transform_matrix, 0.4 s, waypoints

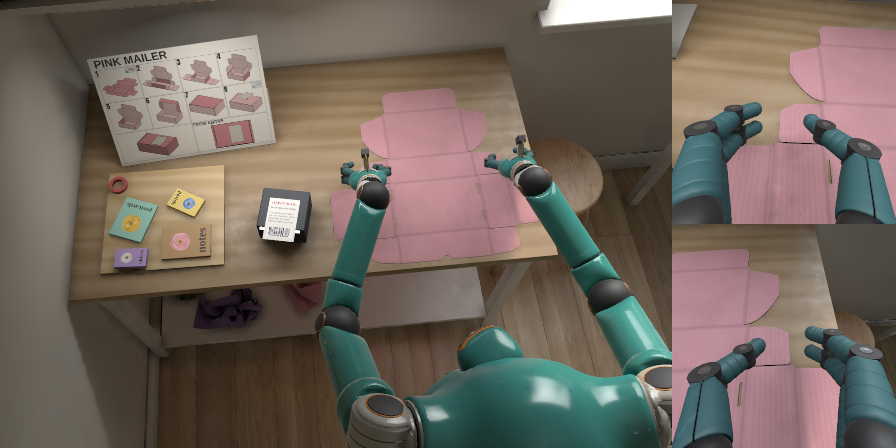R 706 -176 869, 73 -1 -69, -1 -100 0, 43, tips 0 -29 145, 12 31 146, -12 31 146. L 709 187 869, 73 0 -69, 0 -100 0, 46, tips 0 31 145, 12 -32 146, -12 -32 146. Base. Camera -128 297 2286, 44 -2 -90, -9 -100 -3
right matrix: 0.689 -0.006 0.725 0.706 0.000 -1.000 -0.007 -0.176 0.725 0.005 -0.689 0.869; gripper: 0.043; thumb: 0.000 -0.029 0.145; index: 0.012 0.031 0.146; middle: -0.012 0.031 0.146
left matrix: 0.685 -0.002 0.728 0.709 -0.002 -1.000 0.000 0.187 0.728 -0.001 -0.685 0.869; gripper: 0.046; thumb: 0.000 0.031 0.145; index: 0.012 -0.032 0.146; middle: -0.012 -0.032 0.146
base: 0.000 0.000 0.000

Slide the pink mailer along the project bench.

right matrix: 0.685 0.001 0.729 0.706 0.001 -1.000 0.001 -0.176 0.729 0.000 -0.685 0.844; gripper: 0.029; thumb: 0.000 -0.022 0.145; index: 0.012 0.023 0.147; middle: -0.012 0.023 0.147
left matrix: 0.685 -0.002 0.728 0.709 -0.002 -1.000 -0.001 0.187 0.728 -0.001 -0.685 0.844; gripper: 0.028; thumb: 0.000 0.023 0.145; index: 0.012 -0.021 0.146; middle: -0.012 -0.021 0.146
